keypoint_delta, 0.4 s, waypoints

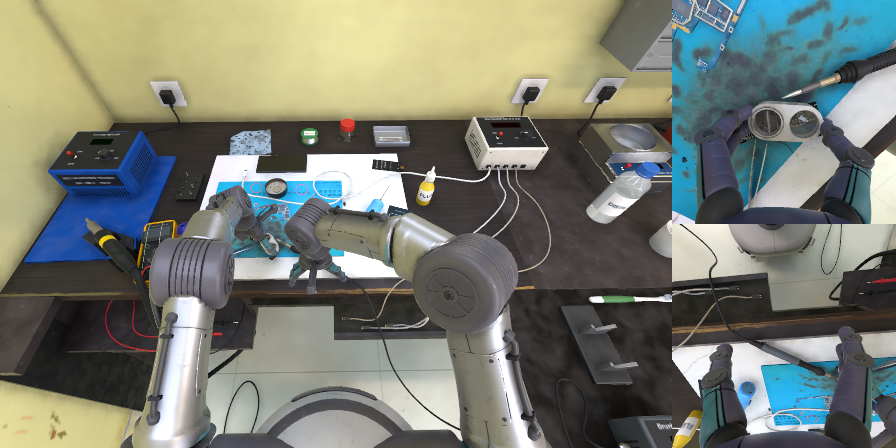R -35 539 270, 0 100 0, -100 0 -2, 83, tips 0 -50 96, 8 49 97, -8 49 97. L -161 617 403, 21 97 15, 56 0 -83, 53, tips 0 34 96, 8 -30 97, -8 -30 96. Camera 645, 0 80 60, 100 0 0

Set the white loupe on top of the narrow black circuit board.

R500500500 L500500500514501480486501521t500513501i500484501m500484501
